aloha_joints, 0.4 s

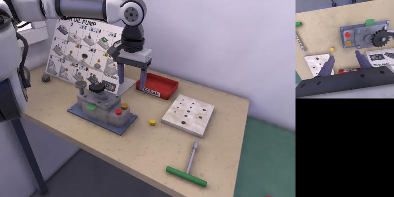R joints -58 96 83 126 80 92 105, 622 -41 167, 0 0 -100, -10 99 0, 66. Torso joints 668. Base. Camera 124 -335 517, 74 34 -58, 46 -88 7
[-1.006, 1.684, 1.447, 2.202, 1.404, 1.599, 1.835, 0.60, 0.668, 0.000, 0.000, 0.000]

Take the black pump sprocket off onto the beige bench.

[-1.277, 1.670, 1.409, 2.266, 1.392, 1.633, 1.985, 0.65, 0.668, 0.000, 0.000, 0.000]
